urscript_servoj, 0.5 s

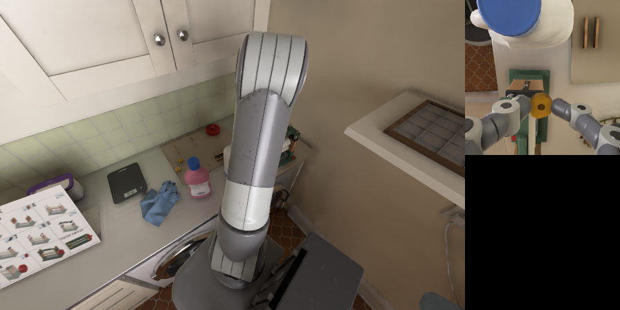R joints 65 21 8 99 -19 71 -59, 347 -450 287, 4 4 -100, 94 -33 3, 21, tips 0 -25 175, 30 95 176, 0 19 177, -30 94 177. Torso joints 905. Base. Head -49 49. Camera -9 98 861, 43 -49 -76, -75 -66 0
servoj([1.1396, 0.3741, 0.1312, 1.7266, -0.3295, 1.2426, -1.0310])
rq_move(221)
set_thumb([0.000, -0.025, 0.175])
set_index([0.030, 0.095, 0.176])
set_middle([0.000, 0.019, 0.177])
set_ring([-0.030, 0.094, 0.177])
set_torso([0.905])
set_base([0.000, 0.000, 0.0000])
set_head([-0.8493, 0.8604])

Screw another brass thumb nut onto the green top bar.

servoj([1.2961, 0.3822, 0.1793, 1.8223, -0.3543, 1.1016, -1.4227])
rq_move(246)
set_thumb([0.000, -0.015, 0.172])
set_middle([0.000, 0.005, 0.172])
set_base([0.000, 0.000, 0.0004])
set_head([-0.8468, 0.8608])
